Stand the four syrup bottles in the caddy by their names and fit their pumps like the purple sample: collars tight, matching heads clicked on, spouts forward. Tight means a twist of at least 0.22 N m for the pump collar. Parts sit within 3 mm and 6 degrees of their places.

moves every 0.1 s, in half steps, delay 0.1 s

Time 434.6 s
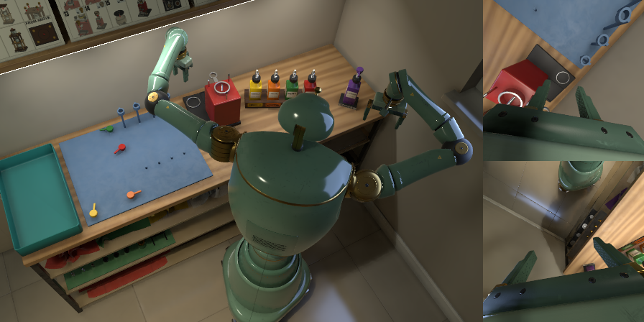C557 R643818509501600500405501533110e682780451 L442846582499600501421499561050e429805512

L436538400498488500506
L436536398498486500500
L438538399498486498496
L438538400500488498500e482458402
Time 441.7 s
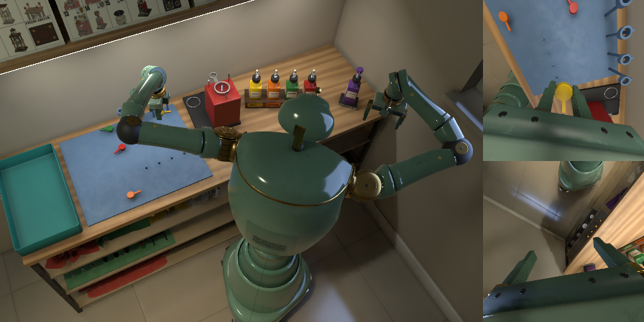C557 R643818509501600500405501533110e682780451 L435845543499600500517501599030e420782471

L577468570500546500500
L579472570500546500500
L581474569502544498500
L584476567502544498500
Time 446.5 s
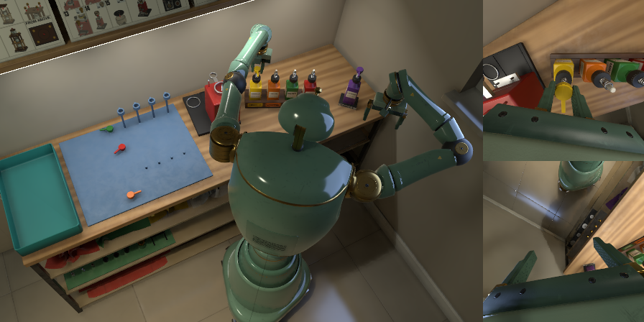C557 R643818509501600500405501533110e682780451 L530861615499600500598501481048e504811548

hold
hold
hold
L500478498
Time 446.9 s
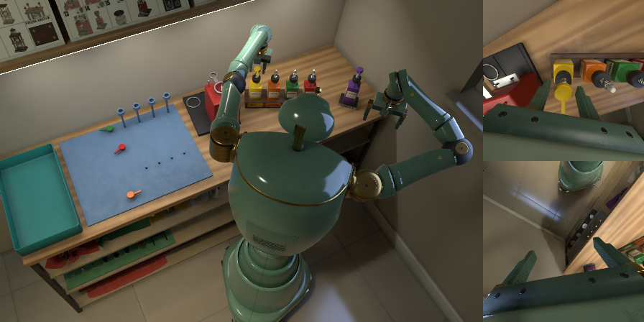C557 R643818509501600500405501533110e682780451 L530860615499600500598501481048e504811548

L498454498
L491432494500492500500
L478420487498482500500
L446430474498474498500e418490501
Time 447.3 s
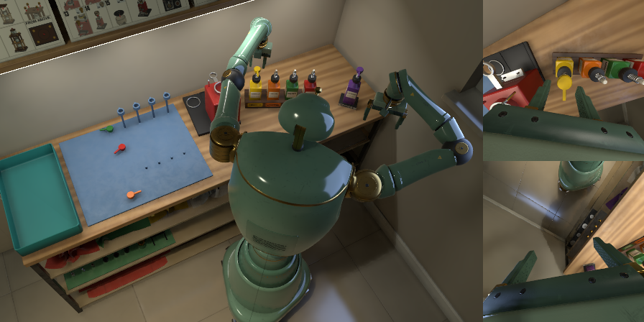C557 R643818509501600500405501533110e682780451 L527845613500600500599500490048e500806549

L413450457500470500504
L392472444498466500500
L386484440498460500500
L385490438498456500500
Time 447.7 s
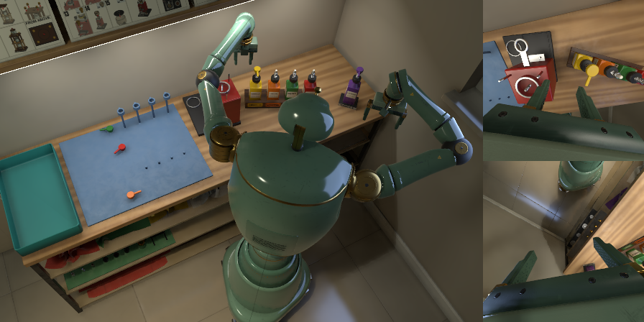C557 R643818509501600500405501533110e682780451 L504839602500600502598500518052e470807545

L385492438496456499500
L384494440496454499500
L384496440496450499500
L385502438496448499500
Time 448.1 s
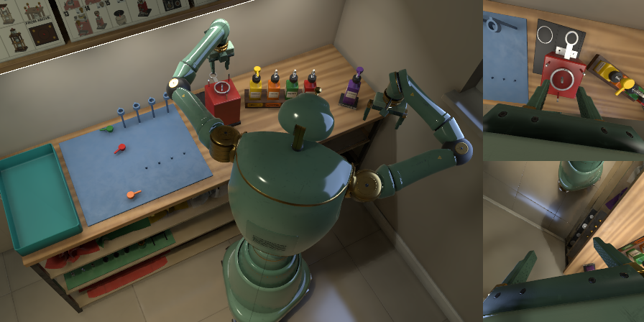C557 R643818509501600500405501533110e682780451 L482838590500600501588499547052e446805531

L385508438498448500500
L386514440498448500500
L386520440498448500500
L386528440498446500500
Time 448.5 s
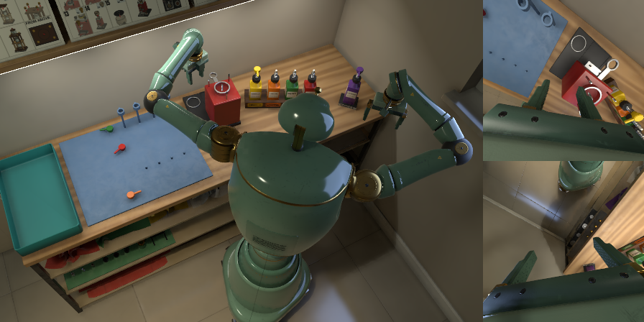C557 R643818509501600500405501533110e682780451 L457841577500600501563499578052e429803512

L390534443498446500500
L393540444498448500500
L393546444498448502500
L397550447500450502500
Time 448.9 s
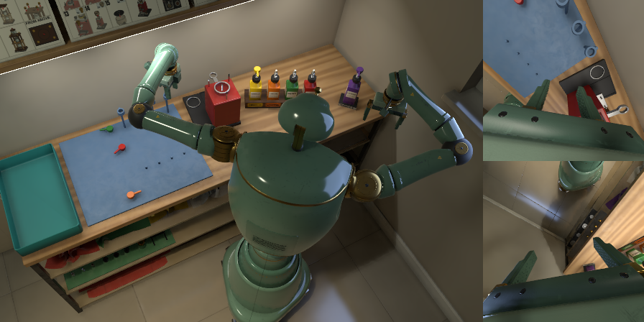C557 R643818509501600500405501533110e682780451 L430851563500600500521500598052e421799493

L398554449500450500500e486490444
L399560447500450500500
L403562448500454500500
L401562448500454500500
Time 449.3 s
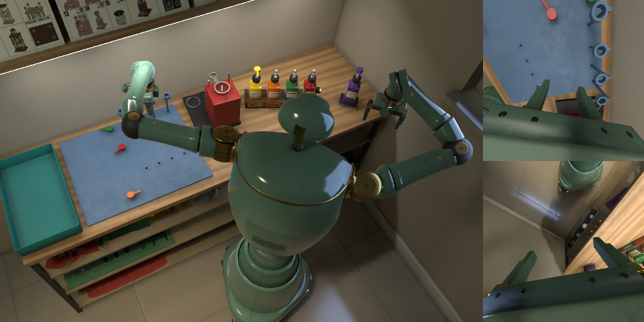C557 R643818509501600500405501533110e682780451 L410863553500600500488500599052e418796482

L402560450500456502500
L402560450500460502500
L404564451502462500500
L421574460502466500500
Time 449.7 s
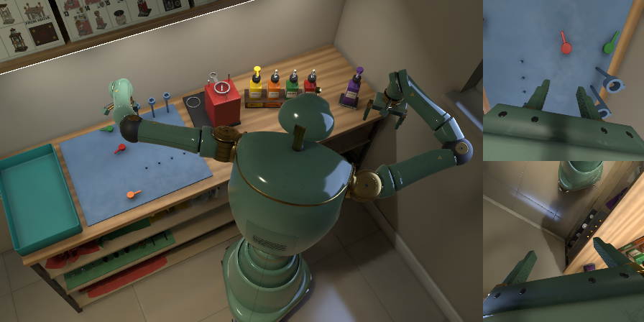C557 R643818509501600500405501533110e682780451 L386880540501600500454500589052e418797481

L441584471500470502500
L467576485500478502500
L487558493500486500500
L496532499500492500500
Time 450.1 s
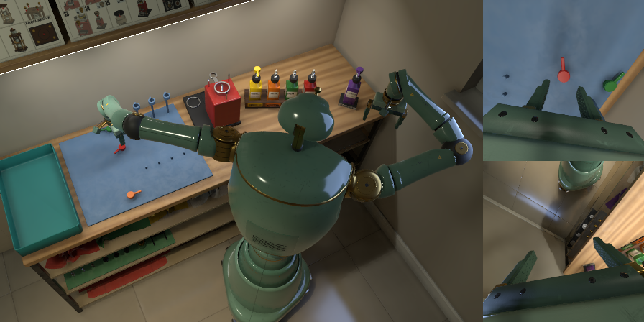C557 R643818509501600500405501533110e682780451 L379895537501600499441501581052e419803489

L500510500
hold
hold
hold
hold
